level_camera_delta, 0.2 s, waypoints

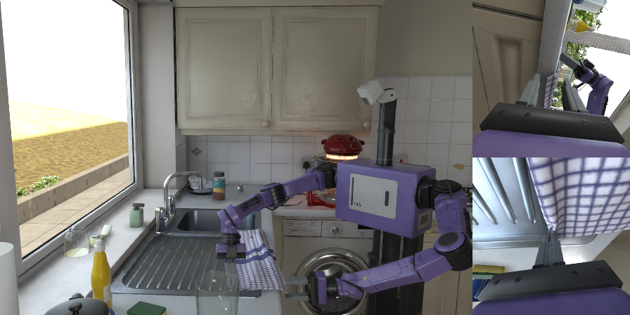R -14 599 1199, 2 92 -39, 99 3 11, 2. L 176 629 1212, -100 7 2, -7 -100 0, 44. Camera 634, 0 15 99, 100 0 0

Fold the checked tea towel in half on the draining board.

R500500500500500500501 L488497499500500500495
